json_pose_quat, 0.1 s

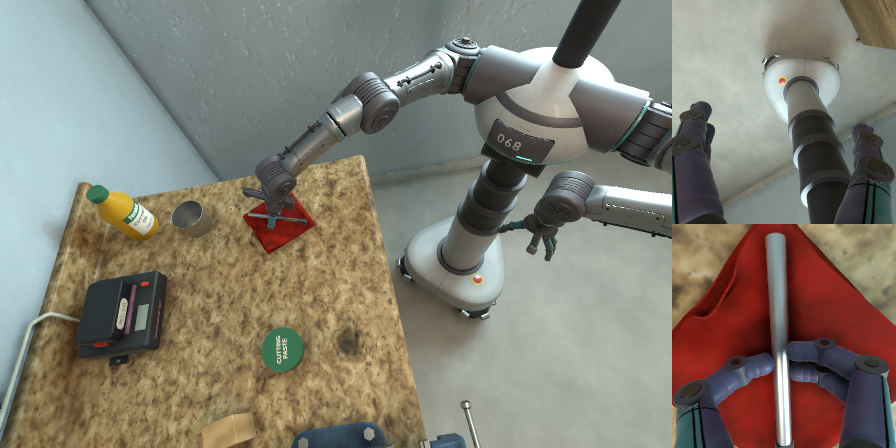R 475 -373 918, 16 -26 -95, -87 -49 -1, 7, tips 0 -11 84, 8 7 84, -8 7 85. L 224 110 921, 0 0 -100, 0 -100 0, 83, tips 0 50 96, 8 -49 97, -8 -49 97. Camera 634 33 1569, -31 -37 -88, -60 79 -12
{"right": {"position": [0.475, -0.373, 0.918], "rotation": [0.073, 0.853, -0.499, 0.136], "gripper": 0.007, "thumb": [0.000, -0.011, 0.084], "index": [0.008, 0.007, 0.084], "middle": [-0.008, 0.007, 0.085]}, "left": {"position": [0.224, 0.110, 0.921], "rotation": [0.000, 1.000, 0.000, 0.000], "gripper": 0.083, "thumb": [0.000, 0.050, 0.096], "index": [0.008, -0.049, 0.097], "middle": [-0.008, -0.049, 0.097]}}

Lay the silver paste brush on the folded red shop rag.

{"right": {"gripper": 0.009, "thumb": [0.000, -0.012, 0.084], "index": [0.008, 0.009, 0.084], "middle": [-0.008, 0.008, 0.085]}}
